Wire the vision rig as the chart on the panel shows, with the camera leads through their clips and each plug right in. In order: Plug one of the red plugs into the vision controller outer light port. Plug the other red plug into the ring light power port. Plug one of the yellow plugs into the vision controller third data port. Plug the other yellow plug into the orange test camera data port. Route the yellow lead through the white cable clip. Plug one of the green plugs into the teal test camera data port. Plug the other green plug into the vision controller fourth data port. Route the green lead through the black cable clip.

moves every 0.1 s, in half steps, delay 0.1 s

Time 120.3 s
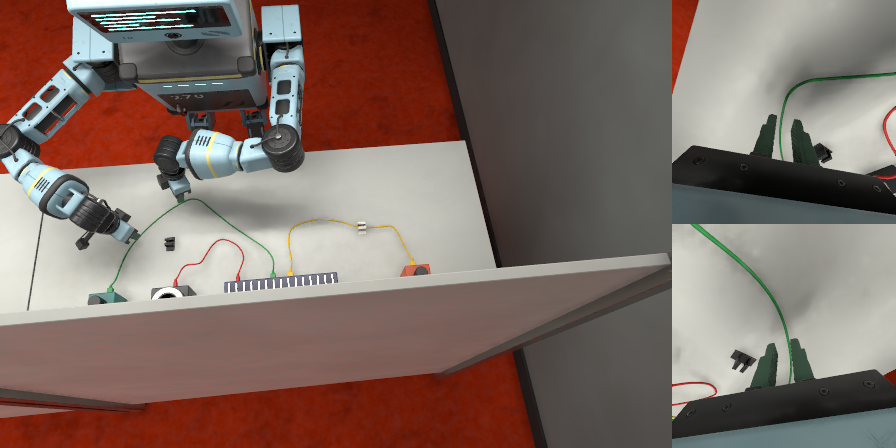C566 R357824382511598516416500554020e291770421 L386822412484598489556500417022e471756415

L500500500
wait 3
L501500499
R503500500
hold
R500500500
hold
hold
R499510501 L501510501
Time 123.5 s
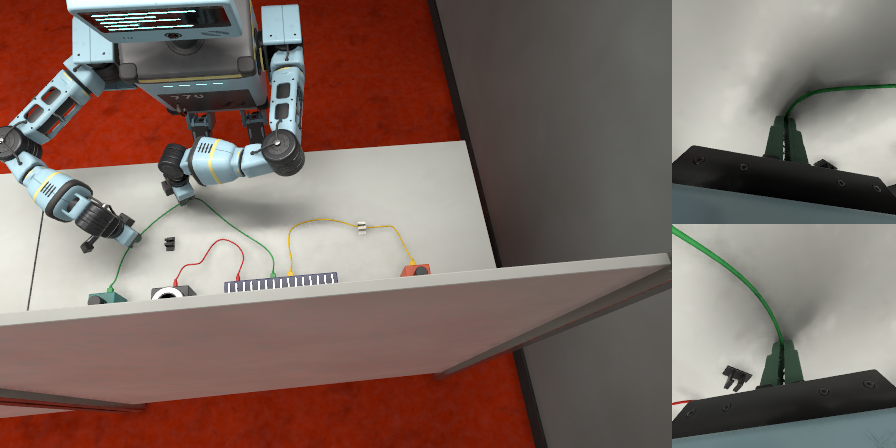C566 R356831383511598515418500557004e291772422 L387830412484598489555500416004e471760415

R506476497501528499500 L516474476
R506480494501534499500 L517480472500502500500
R507482493500536500500 L520484469500504500500
R507488493500536500500 L523488466500508500500
R509492492500534500500 L523492466500512500500
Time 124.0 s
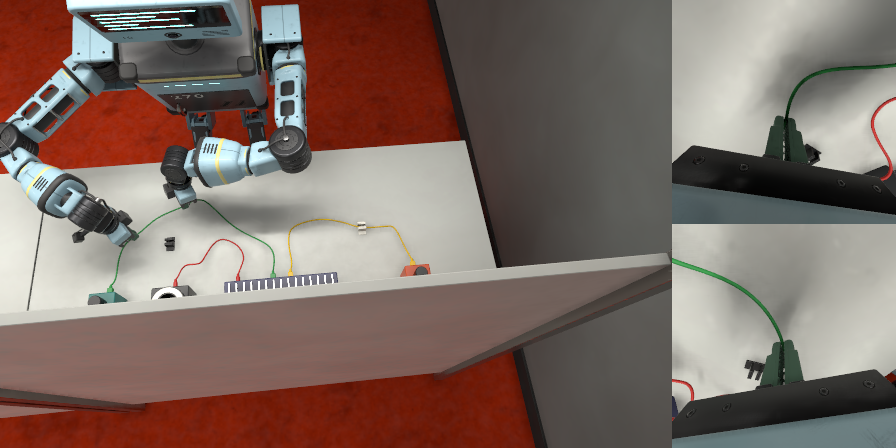C566 R357825381515598512437500578004e289770423 L391824405484598490553500415004e476757415

R509498492500532500500 L522498462500516500500
R509502492500528500500 L523504461500520500500
R509506492500526500500 L523508458500524500500
R509508492500526500500 L525508456500524500500
R509508492500524500500 L525508456500524500500
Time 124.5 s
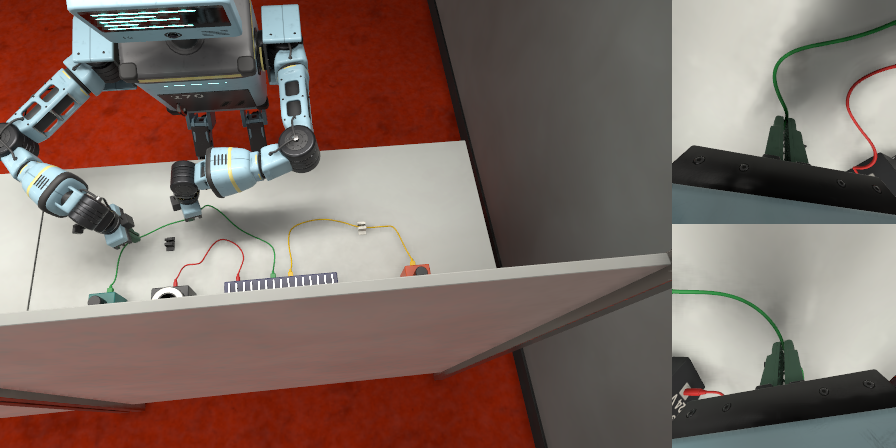C566 R360824379517598507462500593004e290770423 L398823394482598493537500407004e481758416

R509508492500524500500e503496497 L523508458500526500500
R509508492499524499500 L522506459500524500500
R506506492499522499500 L520506463499522501500
R503504494500516500500 L516506473499516501500
R504502496500512500500 L510504482500510500500
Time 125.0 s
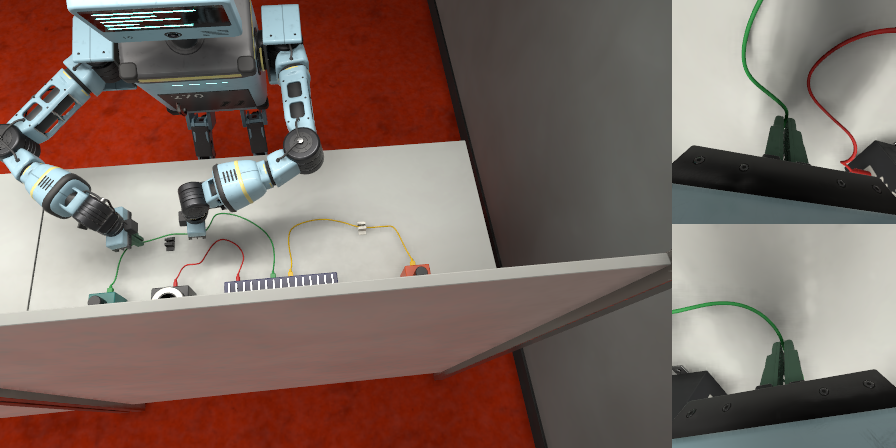C566 R362826377519598502484501599004e291770422 L404825383481598497515500401004e484761417

L504502490500506500500
hold
hold
L507500502
L513500502
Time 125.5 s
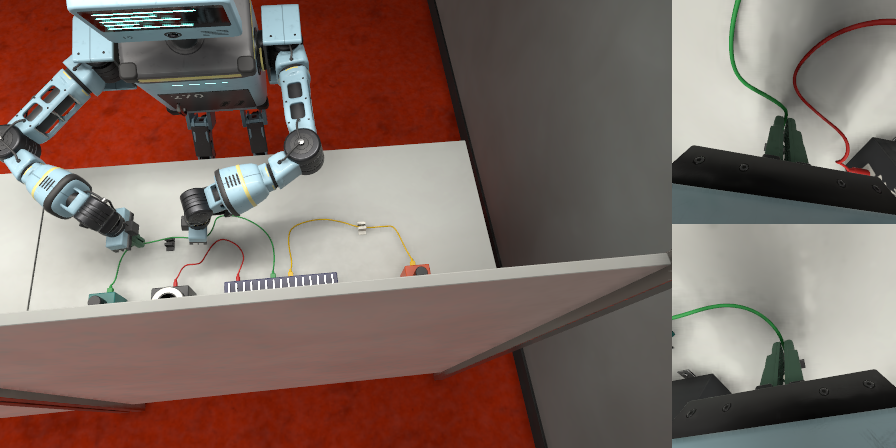C566 R362827376519598501490501599004e291771422 L405826381481598498510500401004e484762417

hold
L506500500501500499500
hold
hold
R494502500 L504502501
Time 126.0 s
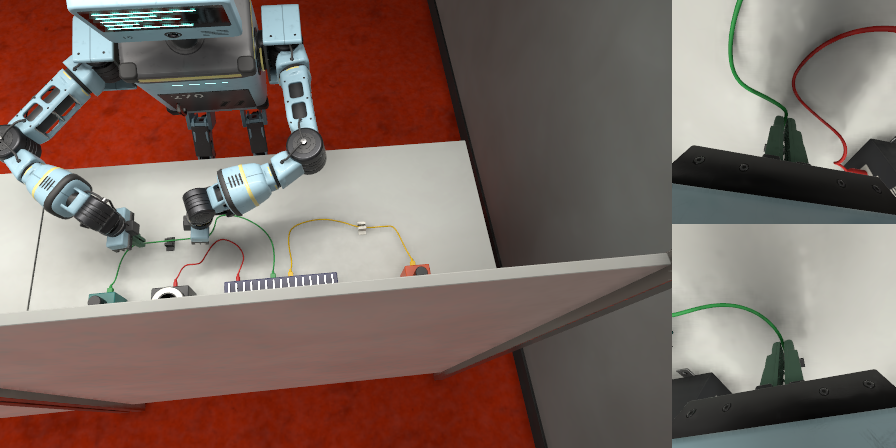C566 R363827376520598501489501599004e291771422 L406826381480598498510500400004e485762417

R494504500 L504504501
R494506500 L504508501
R494508500 L504510501
R494512500 L504512501
R494516500 L504516501
R494520500 L503520500e496500499
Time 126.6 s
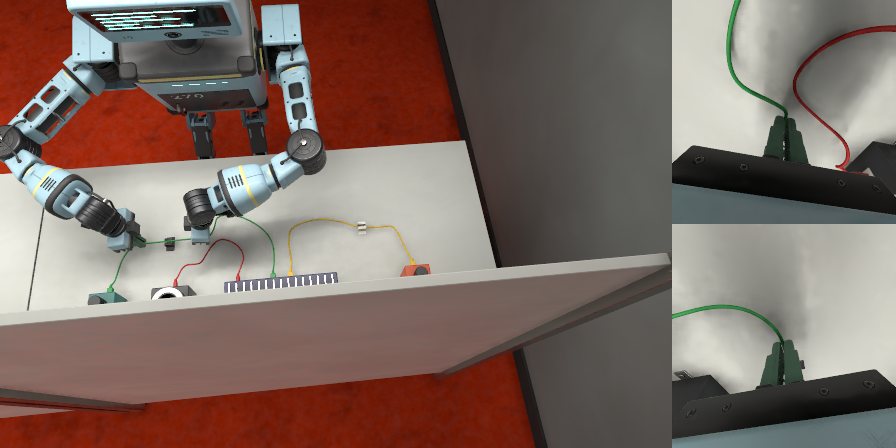C566 R363828377520598502489501599004e291771422 L406827381480598498510500400004e485763417

R494520500 L503520500e496502499
R494518500 L503516503
R496514501 L503514503
R497508503 L501510504
R497502503 L501504504
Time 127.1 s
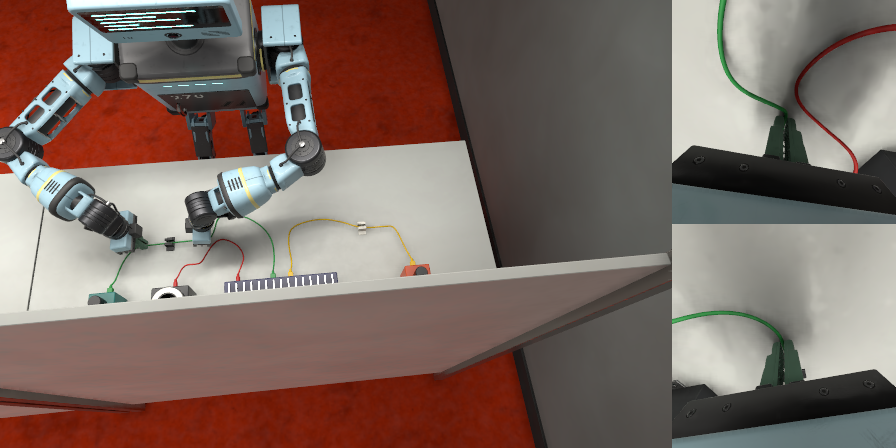C566 R363833377520598502489501599004e291774422 L406832381480598498510500400004e485764417

R497500503 L501500504
hold
hold
hold
R497502500501500501540 L503502500501500499540
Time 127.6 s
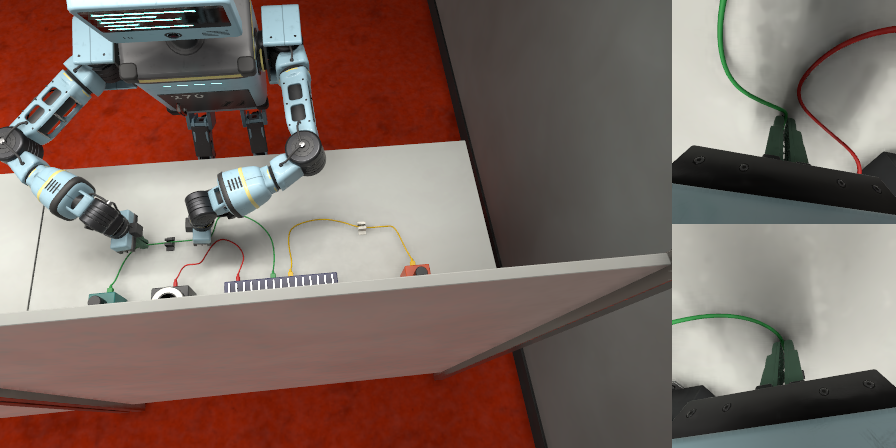C566 R363833377519598501490501599004e291774423 L406832382480598498510500401004e485764417

R497502500501500501540 L503502500501500499540
R500500500500500500540 L500500500500500500540
L499498501500500500527
hold
hold
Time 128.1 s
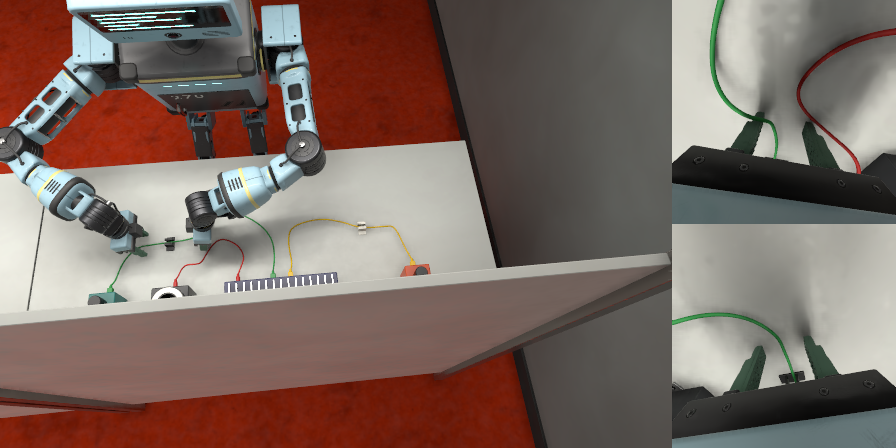C566 R362833377519598502490500599054e291774422 L406832382481598498510500401054e485764417

R499492499 L501492499
R494478500 L506478500
R487456504 L511458506
R480436511 L517438514
R473428527 L522430531
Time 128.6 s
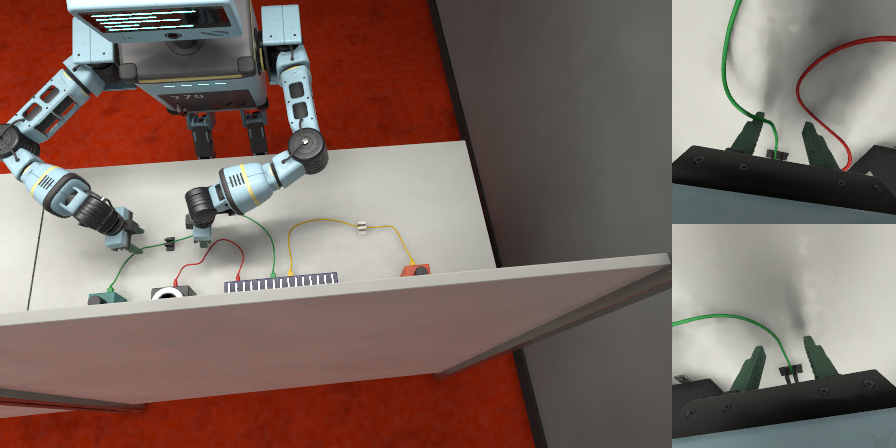C566 R361826378519598502490500599054e289772423 L408825383481598498510500401054e486761417

R465428548 L526432553
R465440556 L523444561
R471454548 L518456553
R481474529 L512474533
R494490511 L504490513
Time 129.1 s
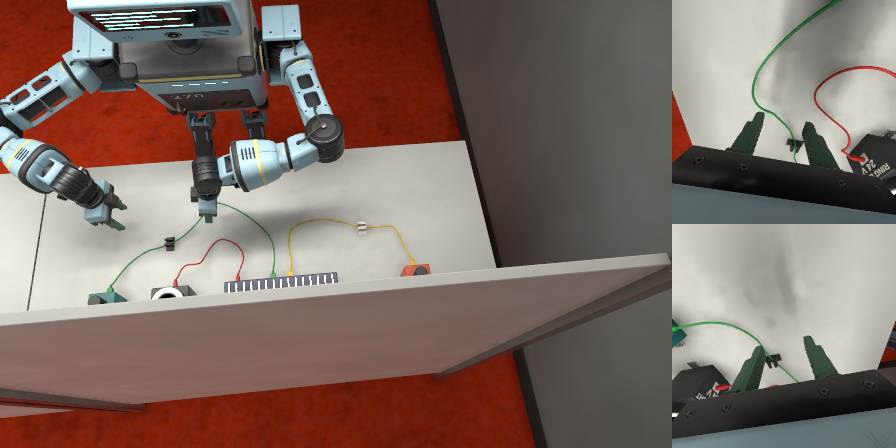C566 R352810390519598501490501599054e280764432 L414810396481598498510500401054e497752420

R499500501e499492501
hold
hold
hold
hold
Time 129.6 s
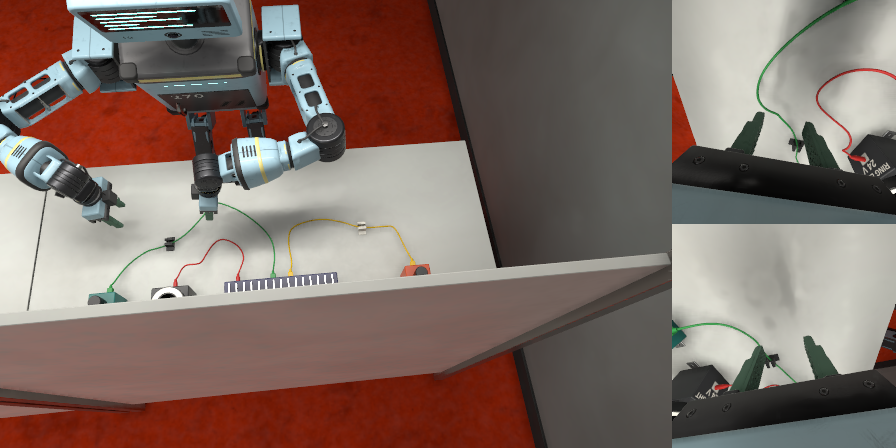C566 R352809390519598502490500599054e278763433 L414809397481598498510500401054e498751421

hold
hold
hold
hold
hold
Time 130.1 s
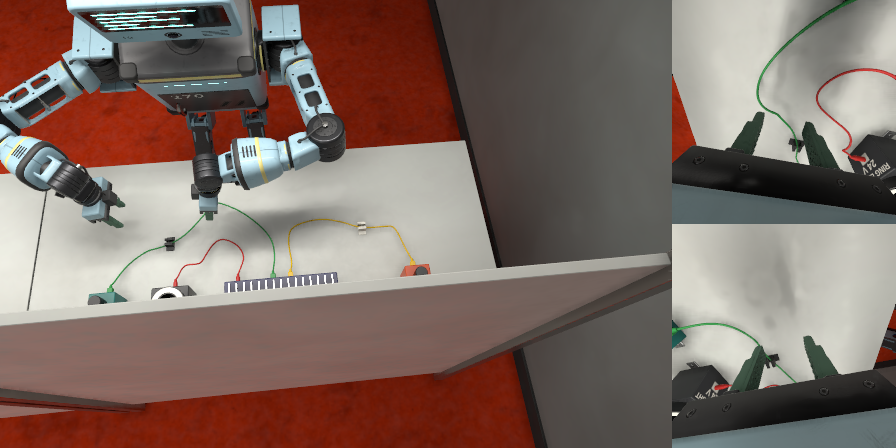C566 R352809390519598502490500599054e278763433 L414809397481598499510500401054e498751421

done
